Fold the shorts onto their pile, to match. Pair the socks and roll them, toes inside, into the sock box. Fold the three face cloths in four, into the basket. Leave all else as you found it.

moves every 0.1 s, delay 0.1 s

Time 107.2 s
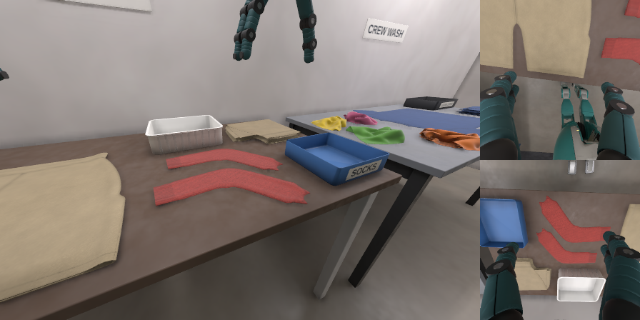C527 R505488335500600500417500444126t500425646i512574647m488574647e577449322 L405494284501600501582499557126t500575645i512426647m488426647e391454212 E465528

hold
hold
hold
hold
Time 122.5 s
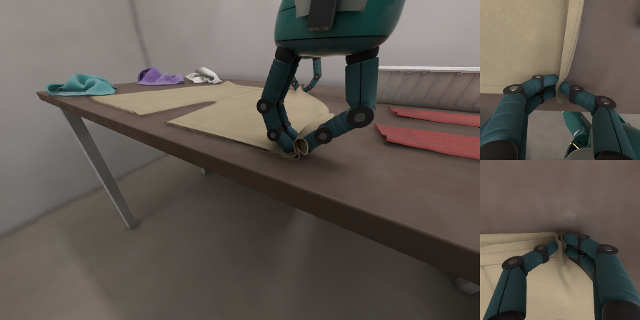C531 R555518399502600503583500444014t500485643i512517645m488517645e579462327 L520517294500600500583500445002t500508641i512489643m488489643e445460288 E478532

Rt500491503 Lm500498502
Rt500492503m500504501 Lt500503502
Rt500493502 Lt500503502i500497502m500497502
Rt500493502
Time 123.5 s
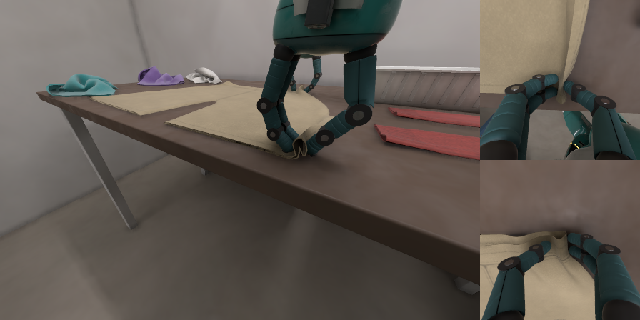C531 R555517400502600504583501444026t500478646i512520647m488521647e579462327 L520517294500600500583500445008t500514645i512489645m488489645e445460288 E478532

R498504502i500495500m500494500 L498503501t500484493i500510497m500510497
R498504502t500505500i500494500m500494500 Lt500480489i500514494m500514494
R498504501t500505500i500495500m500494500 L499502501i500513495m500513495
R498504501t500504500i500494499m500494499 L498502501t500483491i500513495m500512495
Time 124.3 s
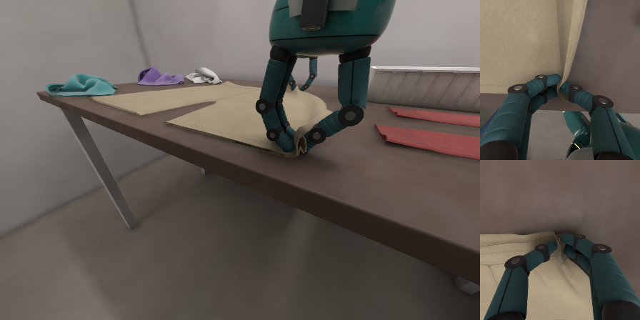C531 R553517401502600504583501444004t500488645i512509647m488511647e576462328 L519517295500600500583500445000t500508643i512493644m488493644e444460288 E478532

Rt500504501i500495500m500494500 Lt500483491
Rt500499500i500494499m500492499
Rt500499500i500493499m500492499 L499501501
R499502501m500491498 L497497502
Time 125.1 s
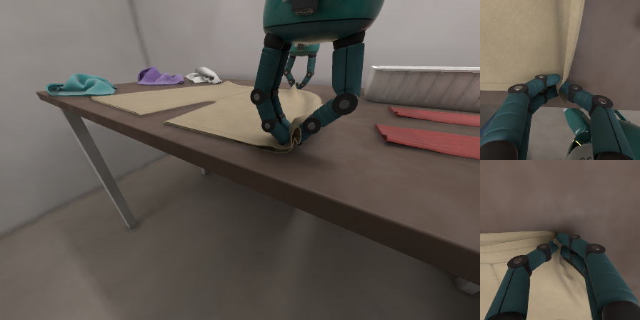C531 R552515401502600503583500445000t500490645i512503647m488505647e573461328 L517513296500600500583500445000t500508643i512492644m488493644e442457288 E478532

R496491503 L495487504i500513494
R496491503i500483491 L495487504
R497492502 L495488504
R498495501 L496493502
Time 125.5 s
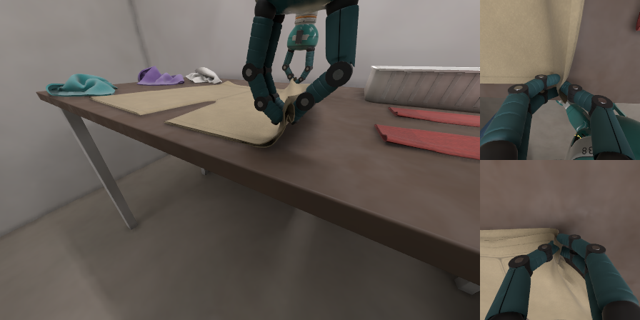C531 R550511403502600503583500445000t500491645i512503646m488505647e570459329 L514508297500600500583500445000t500508643i512492644m488493644e440454288 E478532

hold
hold
hold
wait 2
R499499501502500501500 L498498500
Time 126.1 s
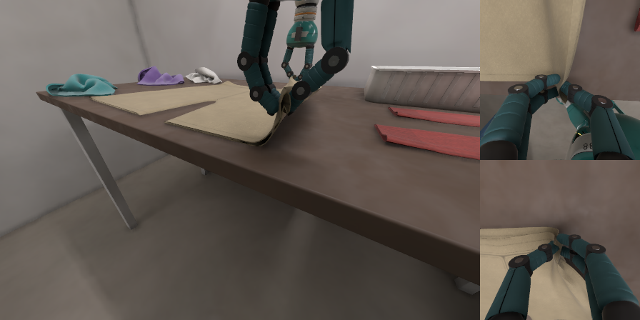C531 R550510403502600503583500445000t500491645i512503646m488505647e570459329 L514507298500600500583500445000t500508643i512492644m488493644e439454288 E478532

R498497501504500503500 L496495501
R497495502505500503500 L492491503
R496493503505500503500 L488488505
R493491503505500503500 L485485507
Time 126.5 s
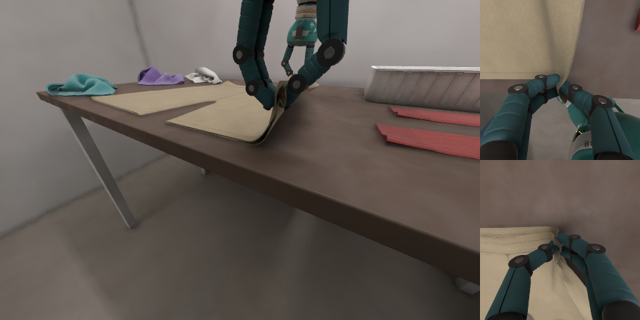C531 R548509404499600509583506445000t500491645i512503646m488505647e575459328 L511504299500600500583500445000t500508643i512492644m488493644e436452287 E478532

R492489504505500503500 L483482507
R490488505505500502500 L480479508
R490487505505500502500 L478479509
R489487506505500503500 L477478510
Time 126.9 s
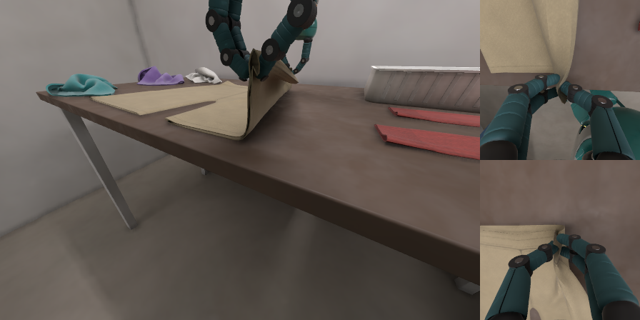C531 R545504406495598517583513446000t500491645i512503646m488505647e577457328 L503496302500600500583500445000t500508643i512492644m488493644e429448286 E478532

R490487507505500503500 L477478510
R489487507505500503500 L477477511500500501500e485481493
R489488506505500502500e499498499 L477479511e485474490
R490490506505500502500e499496500 L479481510e486479490
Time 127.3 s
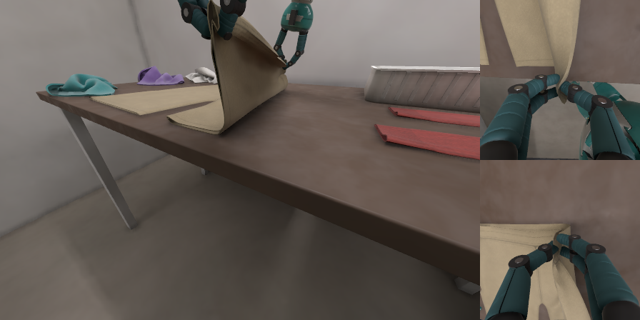C531 R540498409491597524582521447000t500491645i512503646m488505647e576456328 L493486307500600500583500445000t500508643i512492644m488493644e422440283 E478532

R490491506505500503500 L479482510
R490491506504500502500 L479484511
R490491506504500502500 L480485511e490489493
R489493507504500502500 L479486512e489483490
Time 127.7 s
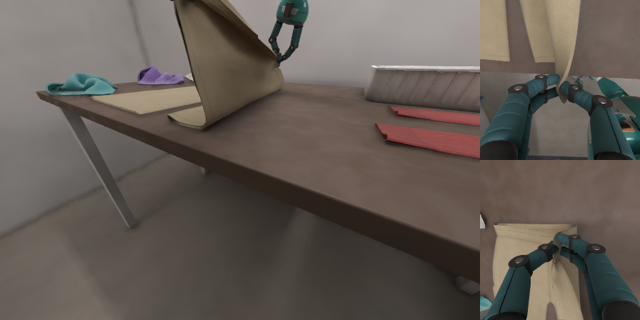C531 R535494411488595530582526449000t500491645i512503646m488505647e575454328 L484478312500600500583500445000t500508643i512492644m488493644e417435280 E478532

R489492508504500501500 L477485514
R488492508504500501500 L477484515
R487492508504500502500 L476485515
R488493508504500502500 L476486515e494486492
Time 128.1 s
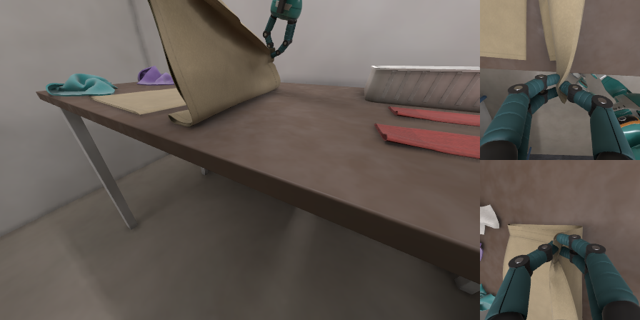C531 R530490415486592536581531450000t500491645i512503646m488505647e571453329 L475472318500600500583500445000t500508643i512492644m488493644e414431277 E478532

R488493508504500501500 L478486515e496485492
R488493507504500501500 L480486514e497490494
R489494507504500501500 L480489513
R491495506504500502500 L483490511
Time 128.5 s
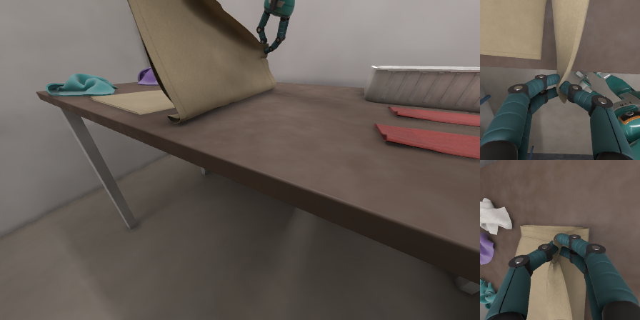C531 R525487418484590541580536452000t500491645i512503646m488505647e567452329 L466466324500600500583500445000t500508643i512492644m488493644e412426274 E478532

R493496505504500502500 L486492509e500493497
R496497503503500501500 L491494506e501490496
R497498502503500501500 L494496504e501492497
L497498502
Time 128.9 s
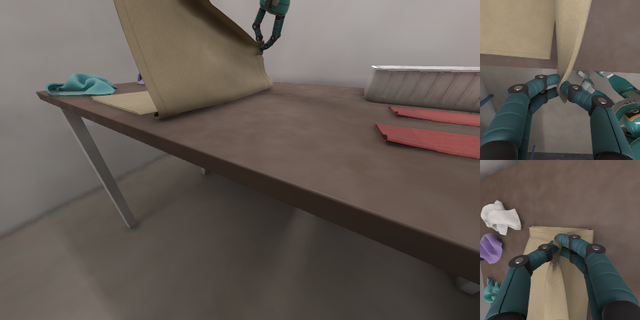C531 R522486420483587545580539454000t500491645i512503646m488505647e567452329 L460463328500600500583500445000t500508643i512492644m488493644e412423273 E478532

R500500500501500501500
hold
R501500500
hold
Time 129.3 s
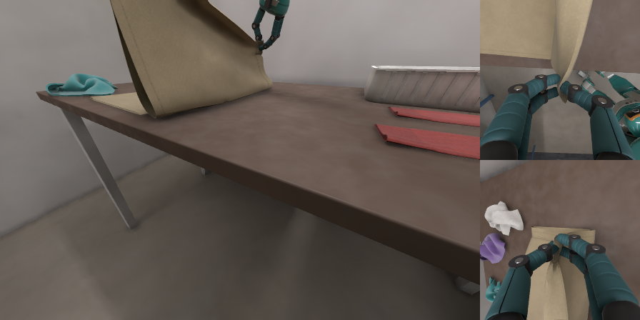C531 R522486420482587547579541455000t500491645i512503646m488505647e569453329 L460463328500600500583500445000t500508643i512492644m488493644e412423273 E478532

hold
hold
hold
hold
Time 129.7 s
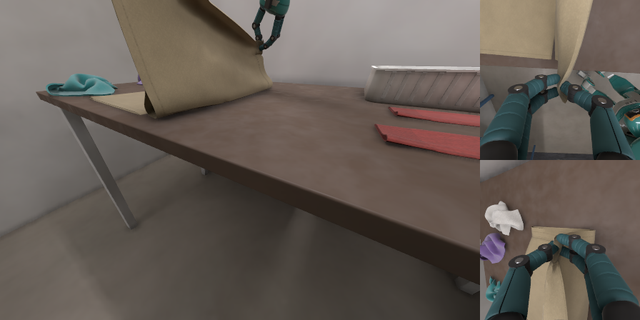C531 R522486420482587547579541455000t500491645i512503646m488505647e569453329 L460463328500600500583500445000t500508643i512492644m488493644e412423273 E478532

hold
hold
hold
hold
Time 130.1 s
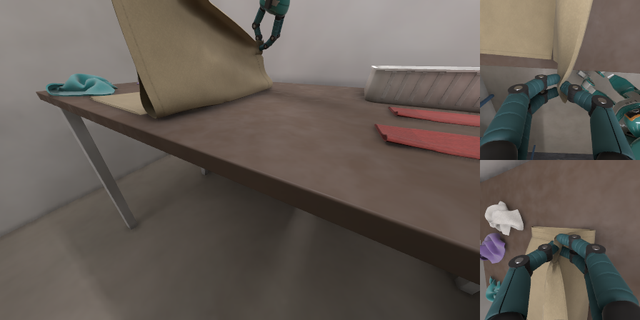C531 R522486420482587547579541455000t500491645i512503646m488505647e569453329 L460463328500600500583500445000t500508643i512492644m488493644e412423273 E478532

hold
hold
hold
hold
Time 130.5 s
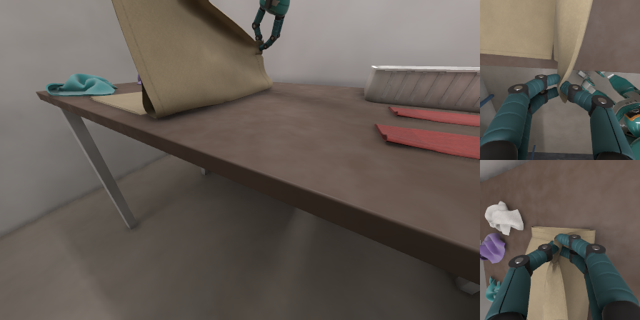C531 R522486420482587547579541455000t500491645i512503646m488505647e569453329 L460463328500600500583500445000t500508643i512492644m488493644e412423273 E478532

hold
hold
L500500499
L501500499 B501501499
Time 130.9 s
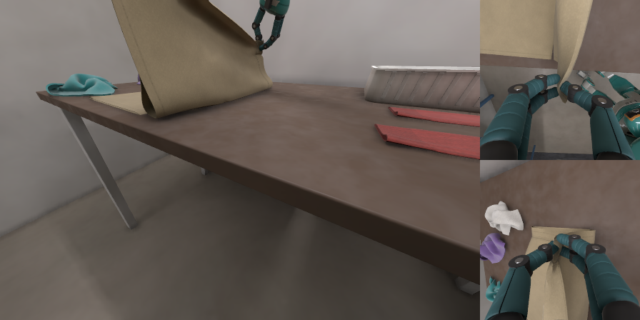C531 R522486420482587547579541455000t500491645i512503646m488505647e569453329 L460463328500600500583500445000t500508643i512492644m488493644e412423273 E478532

R501500500 L501500498 B502502499
R501500499 L501500498 B502502499
R501500498 L502499498 B502502499
R503500498 L503499497500499500500 B503503498
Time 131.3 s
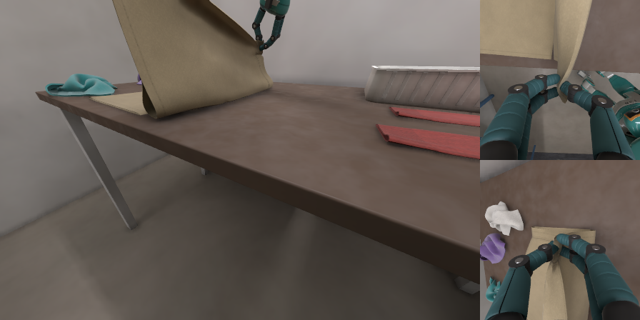C531 R522486420482587547579541455000t500491645i512503646m488505647e570453329 L460463327500600500583500445000t500508643i512492644m488493644e412423273 E478532

R503500498 L504500497 B504503498
R502500498 L503500497 B505504498
R502500498500499500500 L504500496 B505504498
R503500498 L504499495 B505505498
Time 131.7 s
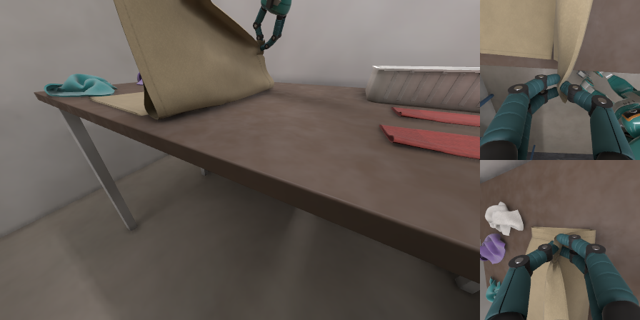C531 R523486419482587547579541455000t500491645i512503646m488505647e571453329 L462463326500600500584500445000t500508643i512492644m488493644e412423273 E478532

R503500497 L504499495500499500500 B506505497
R504500496 L505500495 B506506497
R504501497500499500500 L506500495 B507506497
R504500496 L506500494 B508506497
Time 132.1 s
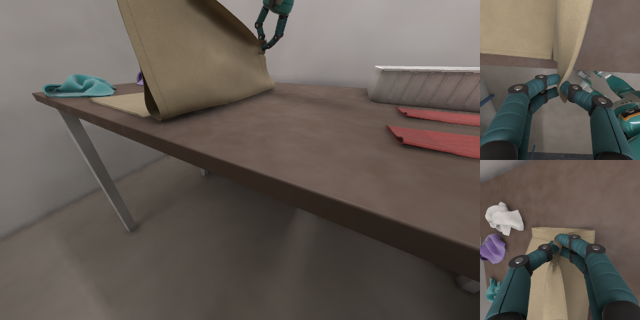C531 R525486417481587546580541456000t500491645i512503646m488504647e574453328 L464463324500600500584500446000t500508643i512492644m488493644e412423273 E478532

R504499496 L506500494500499500500 B508507496
R505501496500499500500 L507500494 B508508496
R505500495 L507499493 B509508496
R504500495 L507499493500499500500 B509508496
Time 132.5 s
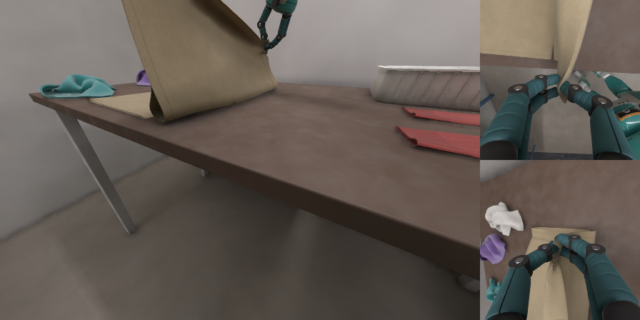C531 R527486415480586546581541457000t500491645i512503646m488504647e578453327 L467463321500600501585501447000t500508643i512492644m488493644e412422273 E478532

R505500496500499500500 L508500494 B509508495
R505500495 L509500493499499500500 B510509495
R506500494500499500500 L509500492 B511509495
R506500494 L508500492500499500500 B511509495
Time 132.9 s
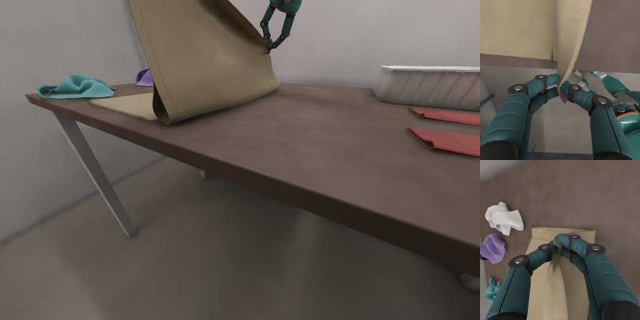C531 R529486413480586546581541458000t500491645i512503646m488504647e581454326 L471463318499600500585500448000t500508643i512492644m488493644e413421273 E478532

R505500495500499500500 L508500492 B511509495
R507500494500499500500 L510499491500499500500 B511510495
R506500494500499500500 L510499491500498499500 B512511494
R506500494500499500500 L510500491 B512511494
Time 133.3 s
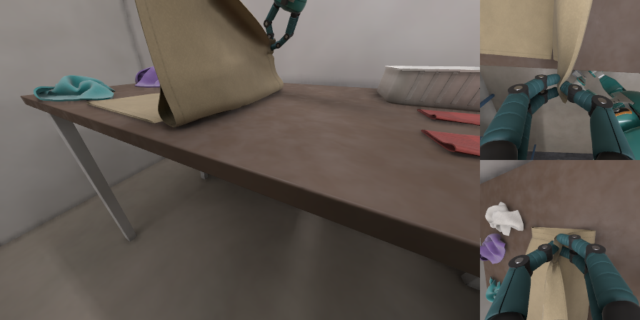C531 R531486410479586546582541460000t500491645i512503646m488504647e585454324 L474463315499600500586501450000t500508643i512492644m488493644e414421273 E478532

R506500494500499500500 L510500492500499500500 B512510494
R507500494500498500500 L511500491 B512511494
R508500494 L511499491500499500500 B513511494
R507500493 L510500491e505494499 B513511494
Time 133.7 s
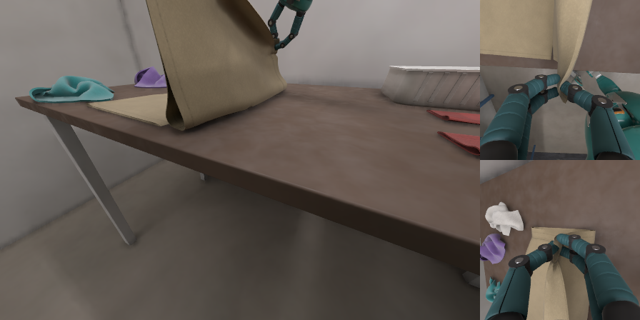C531 R534486408478586545582541461000t500491645i512503646m488504647e590453322 L479463311499600500587501451000t500508643i512492644m488493644e416420273 E478532

R507500494500499500500 L510500491500498500500 B513511494
R507500494500498500500 L512500491 B513512494
R507500494 L512499491 B513512494
R507500494500499500500 L511500491499499500500 B513511494
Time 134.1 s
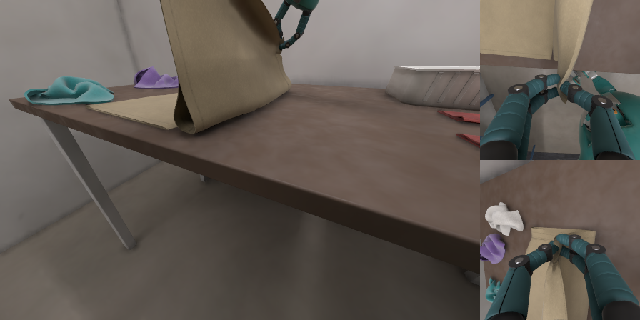C531 R537486405477586545583541463000t500491645i512503646m488504647e594453320 L484463307499600501588501453000t500508643i512492645m488493644e418417273 E478532

R508500494500499500500 L511500491500498500500 B513511494
R508500493500499500500 L512500491 B513512494
R507500493499498500500 L511499491500499499500 B513512494
R507499493 L511499491 B513512494
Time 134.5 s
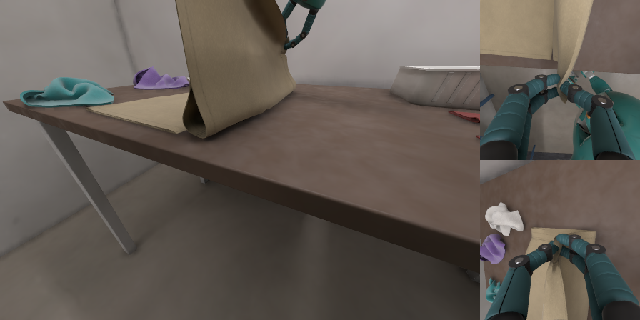C531 R540486402477586545584541464000t500491645i512503646m488504647e598452318 L489463303499600500589501454000t500508643i512492645m488493644e421416274 E478532

R508500494500499500500 L512500492500499500500 B514511493
R508500494500499500500 L512500492500499500500 B514511493
R508500495500499500500 L512500492500498500500 B513511494
R507500494500499500500 L511500491 B512511494
